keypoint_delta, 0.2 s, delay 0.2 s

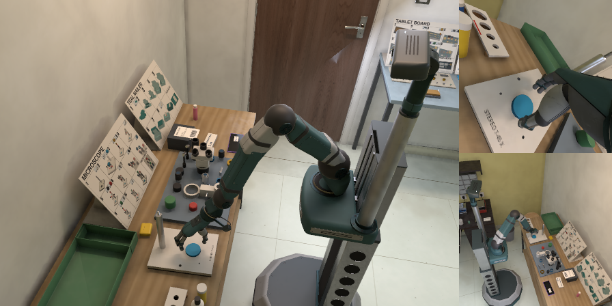R -92 1255 905, -2 100 0, -95 -2 -30, 72, tips 15 3 125, 24 90 125, 6 91 126. Base. Camera 1321, 2 66 75, 100 -4 0

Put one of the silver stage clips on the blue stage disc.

R503463510480500494522502509t500511500i500488500m500488500
